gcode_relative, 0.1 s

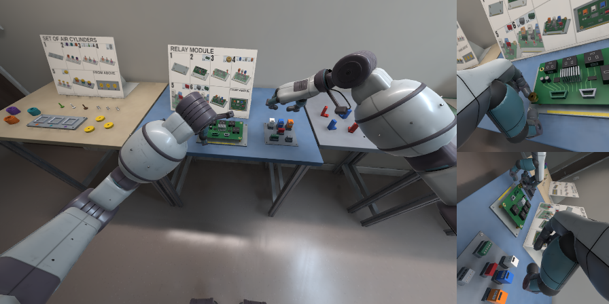R 767 -194 129, 50 -1 -86, 12 99 6, 17, tips 24 31 133, 26 84 135, 9 54 93. L 686 135 32, 4 2 -100, -90 -44 -5, 14, tips 25 -35 133, 26 -85 137, 9 -54 93. Base. Camera 228 3 493, 64 2 -77, 4 -100 0

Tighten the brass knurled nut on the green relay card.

T1 G91 G1 X0.0 Y0.0 Z0.0 A0.0 B0.0 C0.0 S17.6
T2 G91 G1 X1.9 Y-7.2 Z-0.5 A0.0 B0.0 C0.0 S11.8
T2 M100 (index) -0.6 0.9 -0.9
M100 (base) -0.2 0.0 0.0
